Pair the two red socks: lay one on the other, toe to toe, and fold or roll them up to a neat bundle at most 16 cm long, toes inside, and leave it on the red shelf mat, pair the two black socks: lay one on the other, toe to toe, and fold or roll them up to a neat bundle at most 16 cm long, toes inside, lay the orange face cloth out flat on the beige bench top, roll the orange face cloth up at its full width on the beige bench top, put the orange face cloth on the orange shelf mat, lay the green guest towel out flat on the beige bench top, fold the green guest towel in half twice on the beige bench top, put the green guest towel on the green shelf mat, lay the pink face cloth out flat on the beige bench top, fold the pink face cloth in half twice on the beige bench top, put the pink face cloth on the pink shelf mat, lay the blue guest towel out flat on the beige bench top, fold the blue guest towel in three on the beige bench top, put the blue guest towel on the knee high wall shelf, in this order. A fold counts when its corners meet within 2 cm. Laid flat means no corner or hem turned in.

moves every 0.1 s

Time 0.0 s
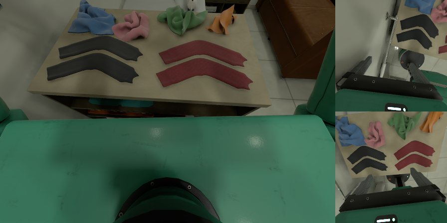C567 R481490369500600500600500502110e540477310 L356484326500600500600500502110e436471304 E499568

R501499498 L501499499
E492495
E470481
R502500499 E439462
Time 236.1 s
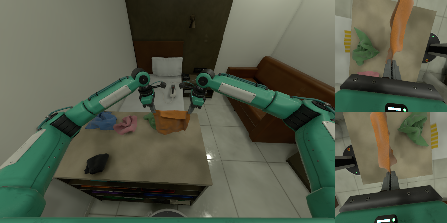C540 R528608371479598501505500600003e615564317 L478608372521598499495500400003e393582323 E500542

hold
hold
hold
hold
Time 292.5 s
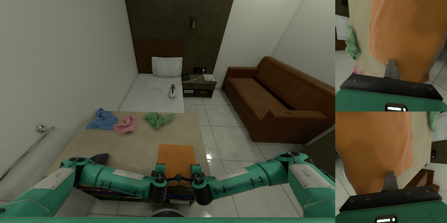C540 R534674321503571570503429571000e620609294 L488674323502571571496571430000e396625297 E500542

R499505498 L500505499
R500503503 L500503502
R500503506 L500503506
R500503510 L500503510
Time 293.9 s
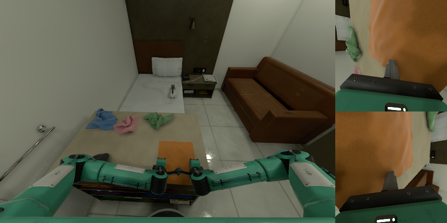C540 R534675330503570571503429570000e620608297 L489676331503570571496571430000e396623301 E500542

R501503497 L499503497
R500504493 L499503493
R500504489 L498503490
R500503487 L498503489
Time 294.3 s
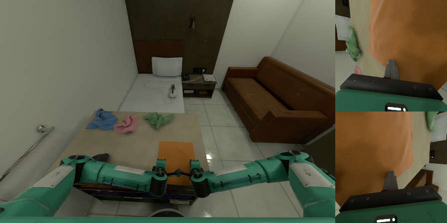C540 R534675327503570571503429570000e620609295 L489675329503570571496571430000e396624299 E500542

L499503491
L499502495
R500498497 L499497497
R500492497 L500492498
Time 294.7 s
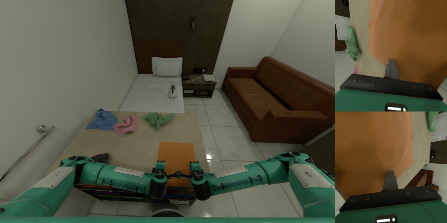C540 R534675325503570571503429570000e620609295 L488675327503570571496571430000e396624299 E500542

R500489499e500494505 L500489499
R500489497500501500515 L500489496500500500515
R499489483 L499489483
R498488468500500500529 L498488469500500500522e502504495
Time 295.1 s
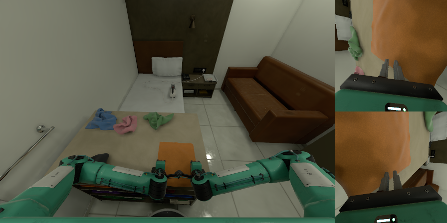C540 R534670322503571571504429571015e621608295 L488670324503571571496571429015e395624298 E500542

R498488461 L498487461e503507494
R498489461500500499513 L498488461500500500513e504509492
R498496465 L498495465e505511490
R498502468500500500513 L498502469500499500513e505511489
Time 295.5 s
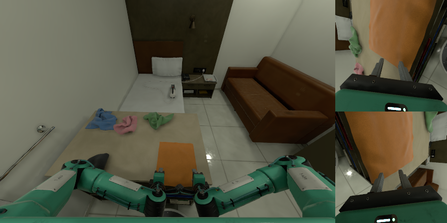C540 R533667307503571570503430571044e619613292 L488666308503571570496570429043e397628295 E500542

R498506469 L498506470e505512488
R499508472 L499508471e504511488
R499516483 L499516482e502508491
R499522495 L500522495
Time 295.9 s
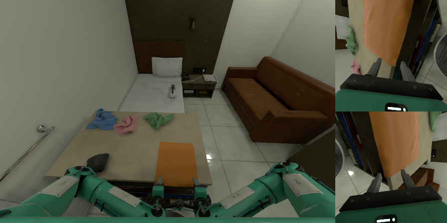C540 R533670296503571570503430571057e617619288 L487669298503571570497570429056e399633291 E500542

R499516501 L500516501
hold
hold
hold
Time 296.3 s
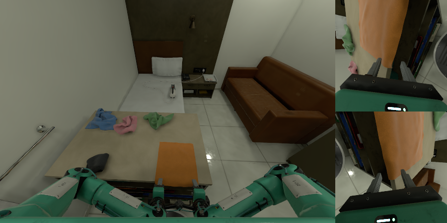C540 R532675296503571570503430571057e617620287 L487675298502571570497570429056e398633289 E500542

R501507508500500500505 L500508509500500500505
R501513516 L501514518
R501510515500500500497 L500510517500500500497
R500503510e500495506 L500503511
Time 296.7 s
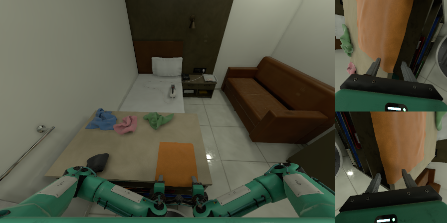C540 R533679301503571570503430571062e617619288 L488679303502571570497570429058e398632290 E500542

R500499507 L500500507
R499498507501500500488 L500499506501500500491
R500497503 L500497503
R500495498500500500491 L500495499500500500491
